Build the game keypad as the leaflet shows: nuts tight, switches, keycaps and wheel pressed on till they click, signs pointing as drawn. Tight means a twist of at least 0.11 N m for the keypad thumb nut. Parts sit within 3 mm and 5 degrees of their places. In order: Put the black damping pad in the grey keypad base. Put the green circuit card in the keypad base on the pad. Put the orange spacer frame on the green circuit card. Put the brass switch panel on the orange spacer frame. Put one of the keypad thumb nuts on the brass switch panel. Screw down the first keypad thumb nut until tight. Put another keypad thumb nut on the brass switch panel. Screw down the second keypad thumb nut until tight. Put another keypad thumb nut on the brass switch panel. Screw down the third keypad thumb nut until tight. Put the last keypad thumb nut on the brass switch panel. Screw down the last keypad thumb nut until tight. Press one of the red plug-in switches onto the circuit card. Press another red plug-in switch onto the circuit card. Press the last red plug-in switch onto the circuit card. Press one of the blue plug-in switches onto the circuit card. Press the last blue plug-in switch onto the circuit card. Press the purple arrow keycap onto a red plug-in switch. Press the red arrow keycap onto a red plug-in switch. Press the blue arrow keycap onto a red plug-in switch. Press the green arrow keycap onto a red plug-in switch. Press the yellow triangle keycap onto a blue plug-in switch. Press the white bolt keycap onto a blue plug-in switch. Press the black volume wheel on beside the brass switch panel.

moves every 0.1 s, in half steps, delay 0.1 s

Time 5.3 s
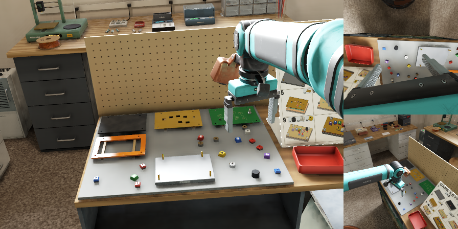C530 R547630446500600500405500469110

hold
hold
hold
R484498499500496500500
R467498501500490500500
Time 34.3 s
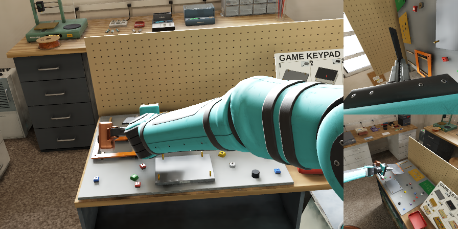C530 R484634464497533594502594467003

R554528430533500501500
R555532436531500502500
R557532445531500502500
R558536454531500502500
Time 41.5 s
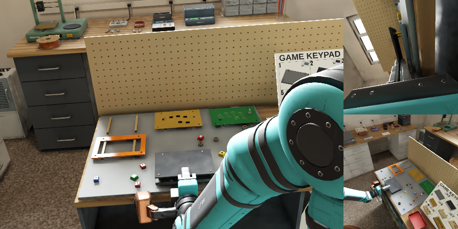C530 R503665448495500600500600500003

R505498497
R506498498
R504498499
R503498500
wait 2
R502498499
R502500499
R502502499
R502504499
hold
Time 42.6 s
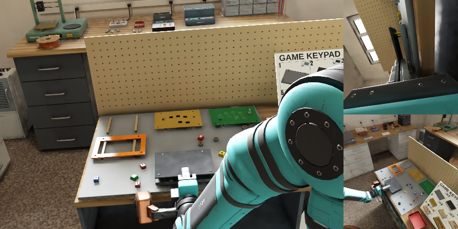C530 R503665448495499600500600501003

R502502499
hold
R502500499
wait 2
R502498499500500500515
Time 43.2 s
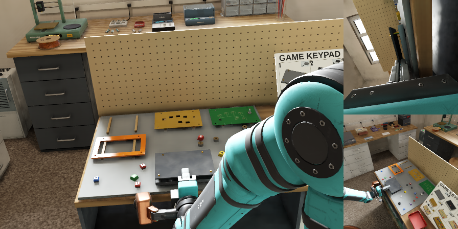C530 R503666448496499600500600501003

R502496499500500500507
R502494499
hold
R501494494
R501494487
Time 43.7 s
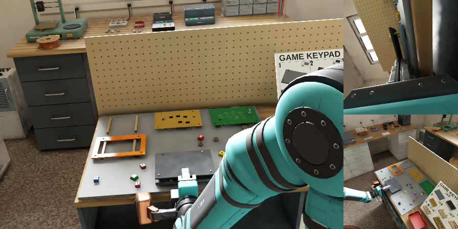C530 R503666448495499600500600501009

R502496482
R503496476
R502496474
R502498474500500500504
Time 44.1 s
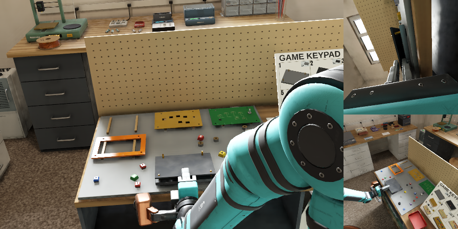C530 R503665446495499600500600501010

R502498472
R504498470500500500509
R504494470
R502496469
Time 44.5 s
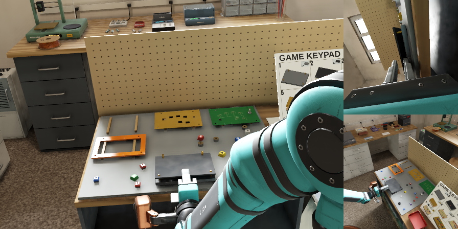C530 R503665443495499600500600501017

R501494477
hold
hold
hold
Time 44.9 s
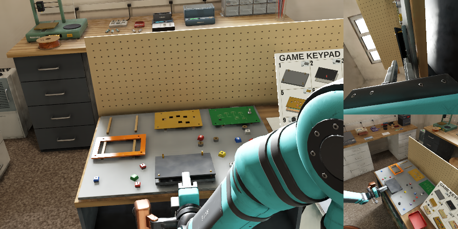C530 R503664439495499600500600501019

hold
R502494499500500500496
R502488499500500500490
R502482499
R500478500
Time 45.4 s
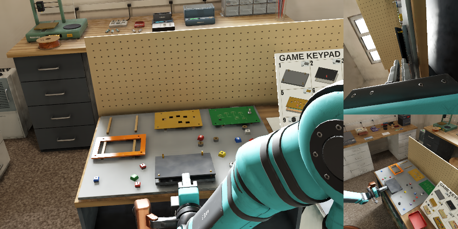C530 R503664439495500600500600500007

R500480503
R499484508500500500493
R499490516
R498494521
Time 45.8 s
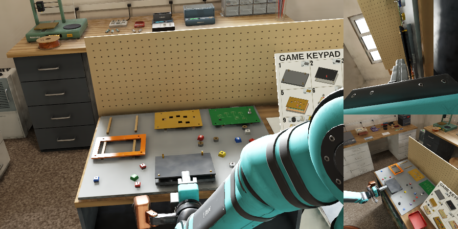C530 R503661440496500600500600500000

R498496526
R500496527
R499500523
R500504517
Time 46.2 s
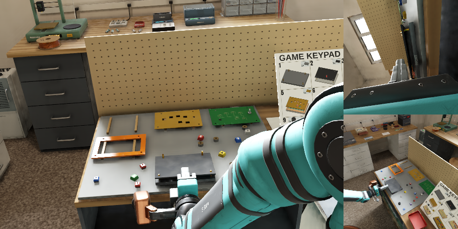C530 R503660444496500600500600500000

R500512510
R502518506
R501520502
R503520500
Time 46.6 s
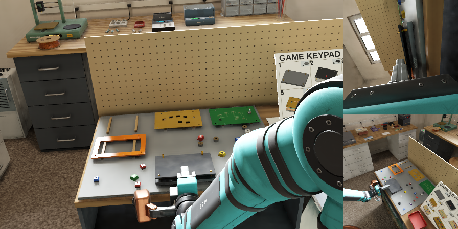C530 R503662446495500600500600500000

R502516499
R502514499
hold
hold
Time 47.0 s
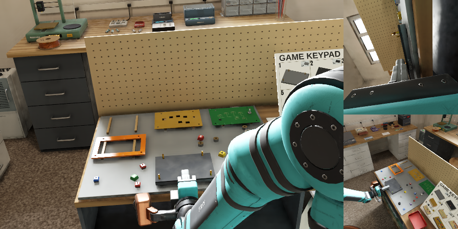C530 R503665446495500600500600500000

hold
hold
R500480497497500500500
R499460496494500499514
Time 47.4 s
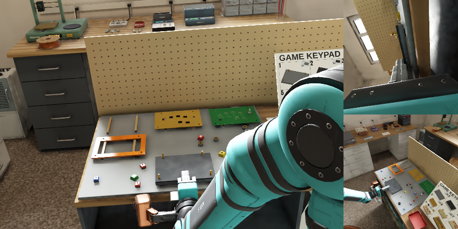C530 R503666446495500600500600500000

R497434495490500500508
R494418495483502500500
R491416501474502498500
R491422504464500498505
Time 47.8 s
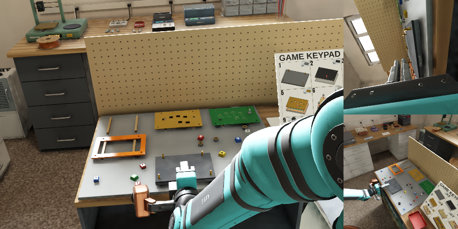C530 R502657446496505600501600495006

R490428510460500499500
R489434513456498500503
R489442515456500500500
R488450518456498500503
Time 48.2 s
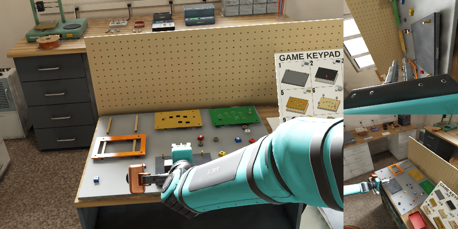C530 R501646448497529596502596471014

R491460521458498500500
R493470522460498499503
R497476527461498501500
R498478528463500499500
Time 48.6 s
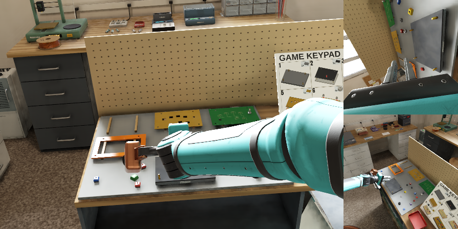C530 R500640452497549587502587451020

R500478534463500499504
R502480540460500499500
R501482546457498498503
R501484550456498500500
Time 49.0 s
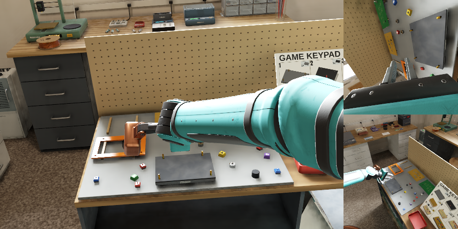C530 R500638458498565576503576435027

R501486553456498500503
R502488555454498498500
R508492556458496496500
R514498558462490488500
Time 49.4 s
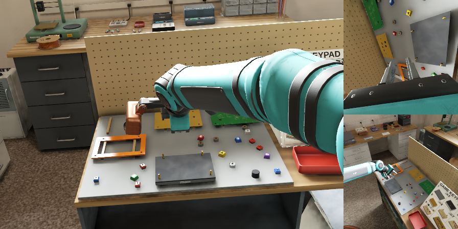C530 R501636466498581558504558419030

R526502560467484481503
R535504563473480475500
R545508566475478471500
R553512568475478471500
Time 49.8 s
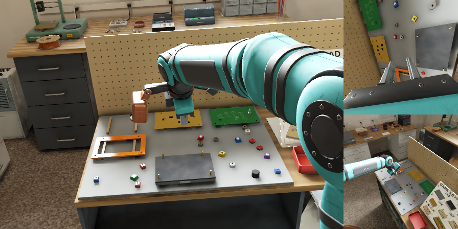C530 R504637475502589546515545412033

R561514569475478471504
R568516572475478471500
R574516573476478470500
R578516572476476470500
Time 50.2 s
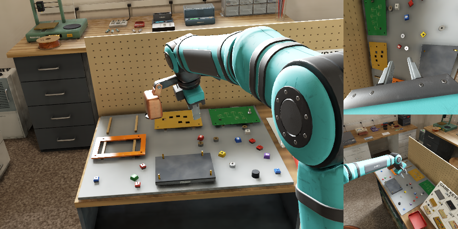C530 R515640487512594533534527410037

R582518572476476470500
R587520571475476471500
R588522570478478472503
R587524571481478477500
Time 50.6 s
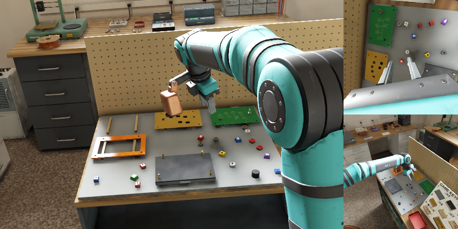C530 R528643498523595523548509413040

R584522573487478482500
R583522579492476489500
R582522584495476493500
R584524585500476497500
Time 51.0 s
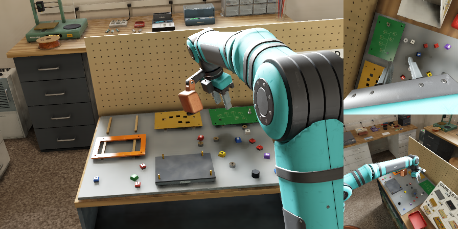C530 R539646509527594520558500418040

R584526585502476499500
R587526581502476499500
R585526575502478499500
R575522565502480499500
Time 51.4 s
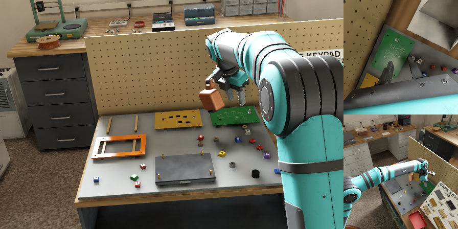C530 R553651523525594523569500428040

R561516548502486499500
R537508528
R519502513
R505498504500498500500
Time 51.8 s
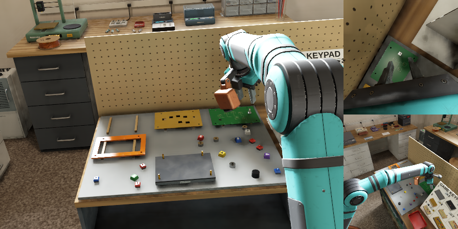C530 R561654529523594525573500432040

hold
hold
hold
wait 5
R500504500500500500503
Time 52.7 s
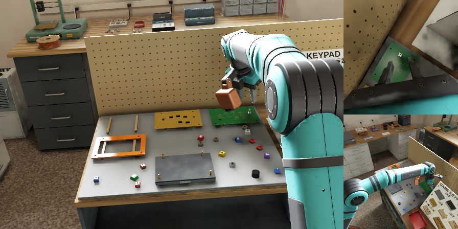C530 R561654530523594525574500432040

R501512502502500499492
R503524505
R506534508502500499483
R506540513
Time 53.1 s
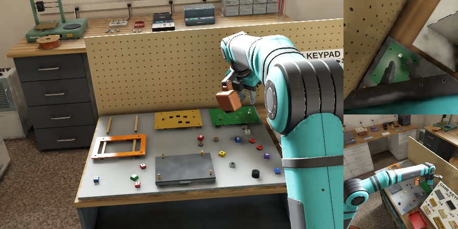C530 R562657531524594525574500432026

R508546514500500500496
R508548514
R506546513
R507536510
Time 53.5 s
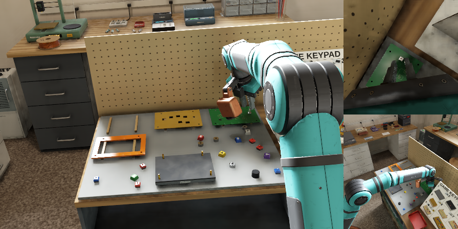C530 R563665533524594525574500432022

R506526508
R505516504
R503506500501500502503
hold
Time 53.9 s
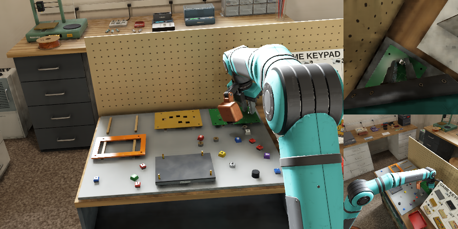C530 R564669534523594525574500432025

R500496497500500500495
R499496498
hold
hold
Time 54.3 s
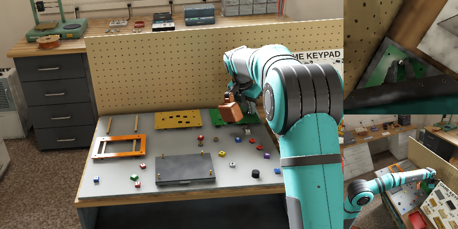C530 R564669534523594525574500432020

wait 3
R498496497
hold
hold
R498496497501500502480
hold
hold
